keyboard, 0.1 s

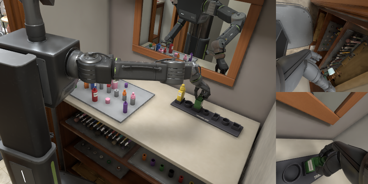R 399 699 1033, -1 100 -1, 100 1 6, 30, tips 10 18 104, 20 60 105, 5 61 106, -8 35 48, -18 35 43. L -426 907 940, 90 -22 37, -25 -97 3, 81, tips 13 10 103, 18 -89 104, 3 -90 105, -11 -90 102, -24 -88 86. Base. Camera 1621, 4 56 83, 100 -8 0

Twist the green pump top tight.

R> q10 z4
